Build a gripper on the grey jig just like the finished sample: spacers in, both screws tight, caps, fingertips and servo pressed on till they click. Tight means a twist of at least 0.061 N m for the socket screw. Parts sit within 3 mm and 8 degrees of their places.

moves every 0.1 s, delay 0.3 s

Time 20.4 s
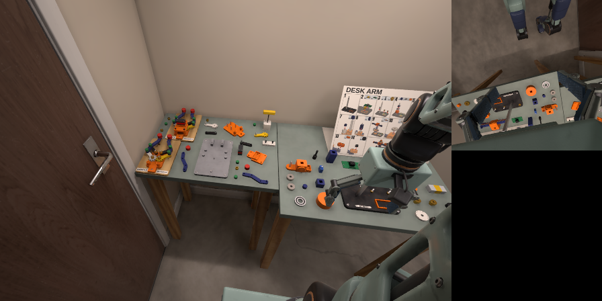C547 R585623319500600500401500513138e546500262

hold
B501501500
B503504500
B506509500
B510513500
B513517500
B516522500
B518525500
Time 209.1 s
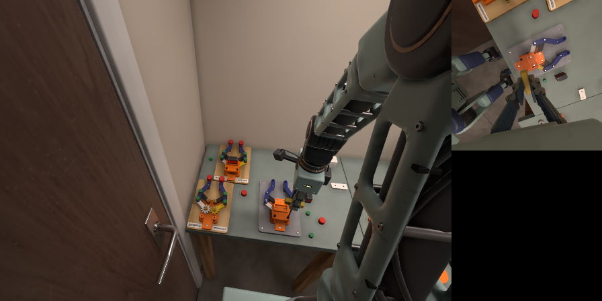C547 R554645334501600501528499596014e539504283

R501496501499500501500
R501497501
hold
hold
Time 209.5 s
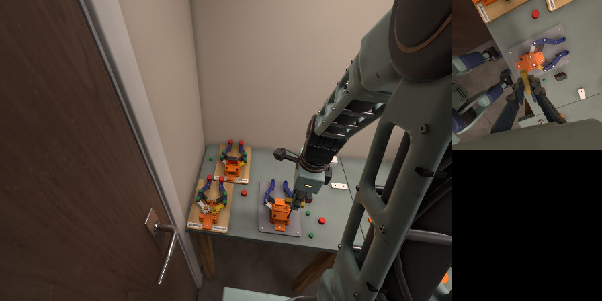C547 R554644334501600501528499596014e539504282

hold
R500500500500490500500
R500500500500473500500
R500500501500461500500
R500500501500457500500
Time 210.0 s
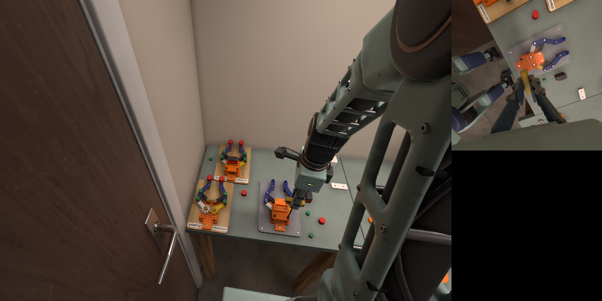C547 R554643335500600500526500597014e539504282

R500500500500458500500
R500500500500458500500
R500500500500457500500
R500500500500457500500
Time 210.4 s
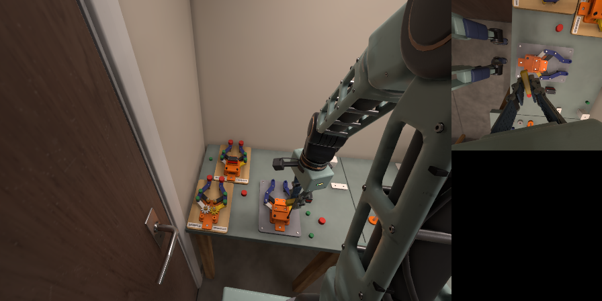C547 R554643335500600500469500595014e541504282

R500500499500457500500
R499500499500457500500
R500500500500457500500
R500500500500457500500
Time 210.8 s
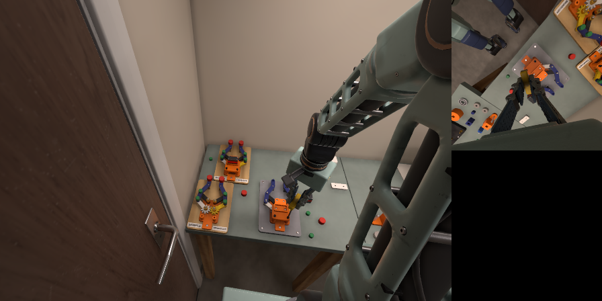C547 R554643335500600500418500557014e543504282

R500500500500457500500
R500500500500456500500
R500500500500457500500
R500500500500457500500
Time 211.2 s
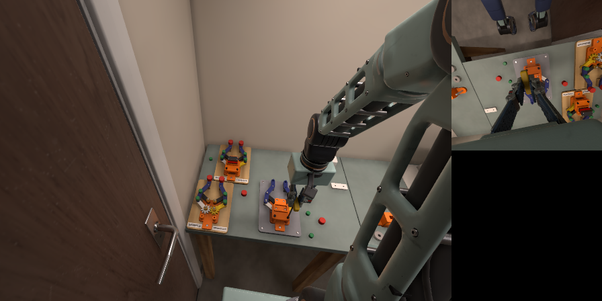C547 R554643335500600500400500495014e545504281

R500500500500467500500
R500500500500484500500
R500500500500496500500
hold
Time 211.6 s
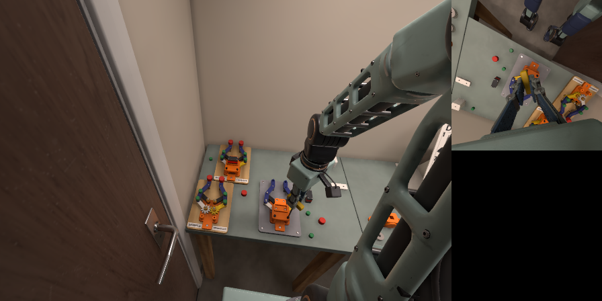C547 R554643335500600500423500436014e548504281

hold
hold
hold
hold
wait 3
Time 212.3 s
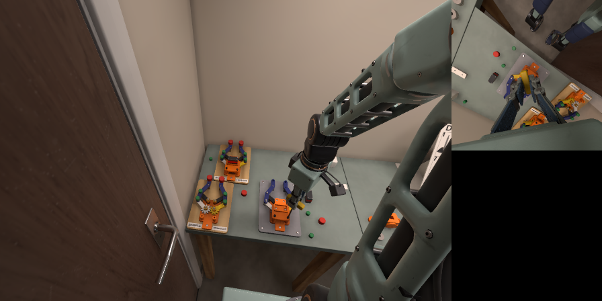C547 R554643335500600500428500431014e548504281

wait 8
R500500499
hold
hold
hold
hold
hold
hold
hold
R500501500
R500502500
R500503500
hold
R499502500
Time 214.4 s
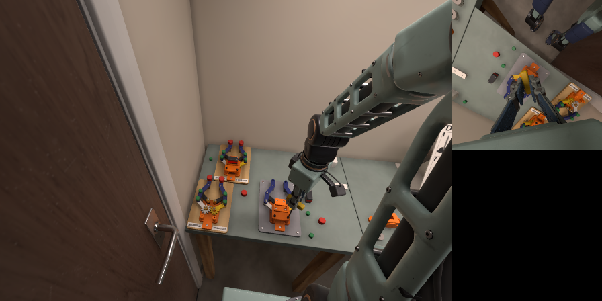C547 R554643334500600500428500431014e548504281

R499502500
R500502500
R500502500
R500502500
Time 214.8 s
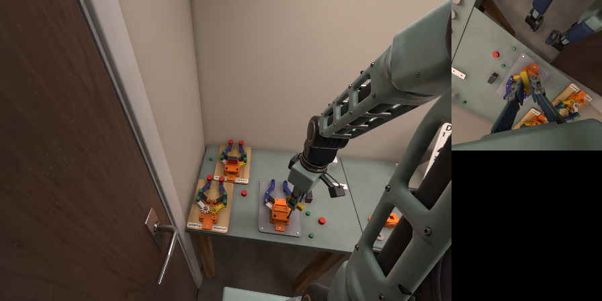C547 R554644334500600500428500431014e549504282

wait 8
R500499500
R500498500
R500497500
R500496500
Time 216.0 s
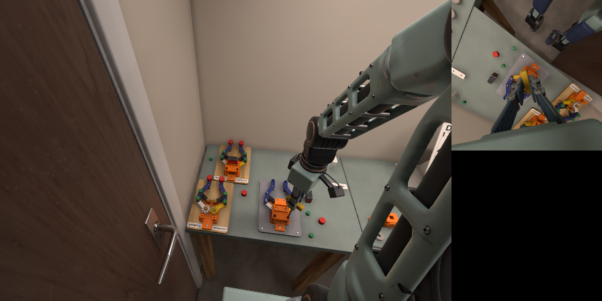C547 R554645335500600500428500431014e549504282

R500497500
hold
hold
hold
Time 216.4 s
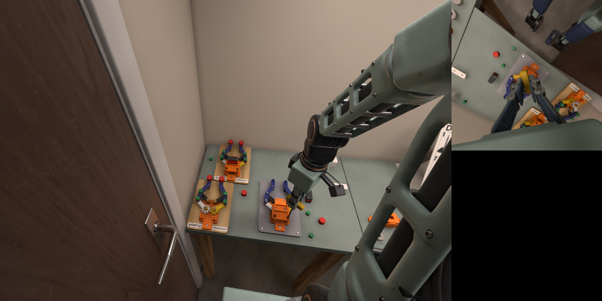C547 R554643334500600500428500431014e548504281

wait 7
R500501500
R500502500
R500502500
R500502500
R500502500
R500502500
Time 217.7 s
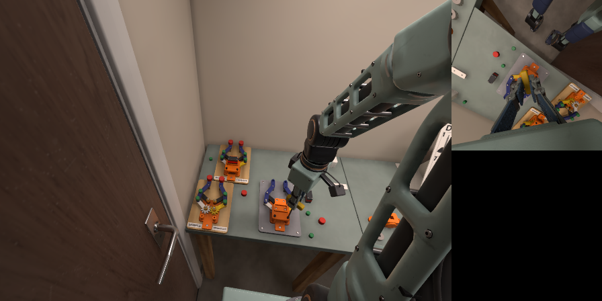C547 R554644334500600500428500431014e548504281

R500502500
R500502500
R500503500
R500502500
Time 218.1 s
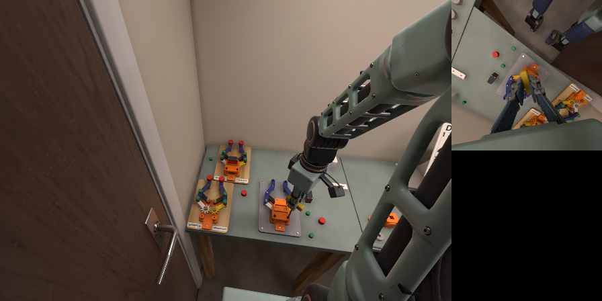C547 R554644334500600500428500431014e549504282

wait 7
R500499500
R500498500
R500497500
R500496500
R500497500
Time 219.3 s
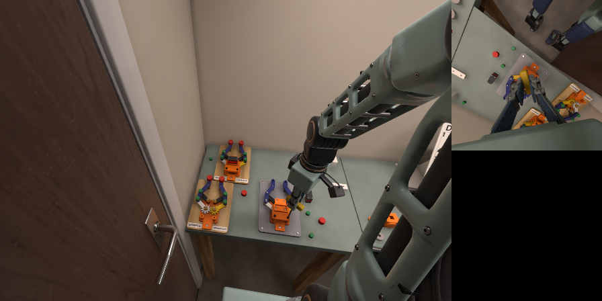C547 R554645334500600500428500431014e549504282

hold
hold
hold
R500500501499490500500
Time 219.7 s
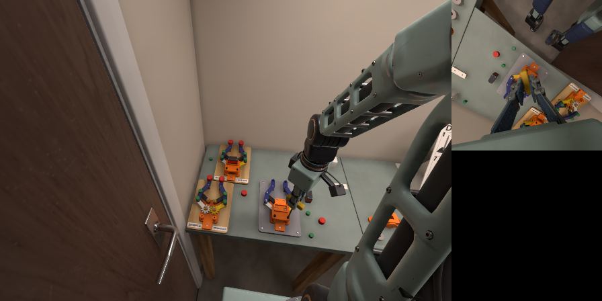C547 R554643334500600500428500431014e548504280

R500500501499473500500
R500500500500461500500
R500500499501457500500
R500500500500458500500
R500500500500457500500
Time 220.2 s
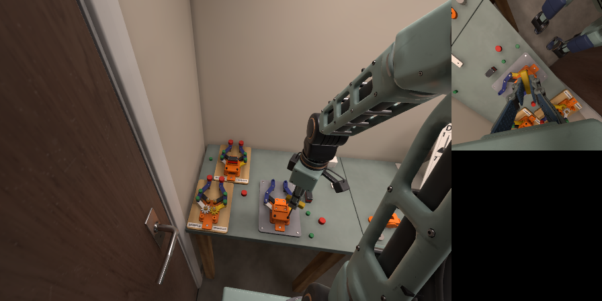C547 R554643335500600499449499414014e549504281

R500500501500456500500
R500500500500457500500
R500500500500457500500
R500500500500457500500
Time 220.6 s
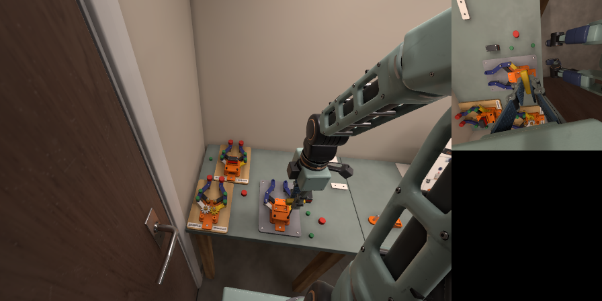C547 R554643335500600499512499401014e551504280

R500500500500457500500
R500500500500457500500
R500500500500459500500
R500500499500463500500
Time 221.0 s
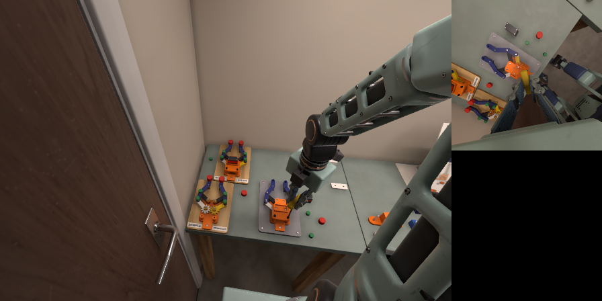C547 R554643335501600500570499428014e554505280

R500500499500466500500
R501500500500467501500e518504498
R500500500499466501500e534508496
R500500500500473500500e538511495
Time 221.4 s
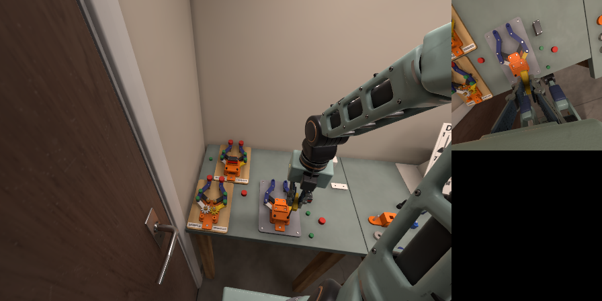C547 R554643335501600500598499480014e557505279

R500500500501486500500
R500500500
hold
hold
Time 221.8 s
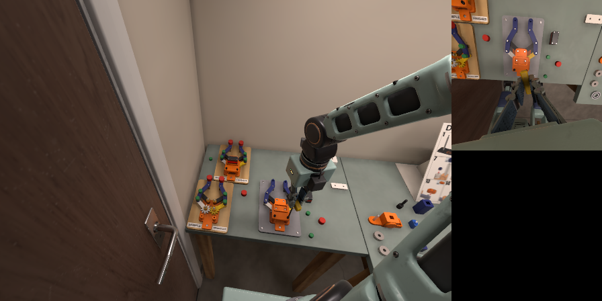C547 R554643334501600500597499523014e569508278

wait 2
R500501500
R500502500
R500502500
R500502500
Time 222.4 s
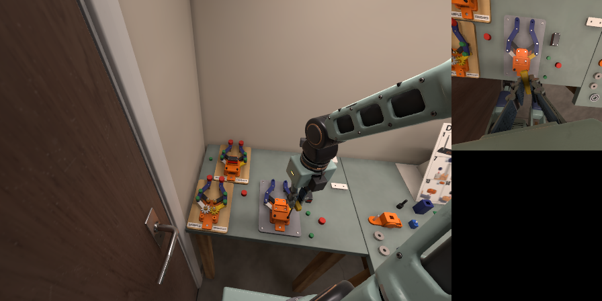C547 R554643335500600500597500524014e570508277

R500502500
R500502500
R500502500
R500502500
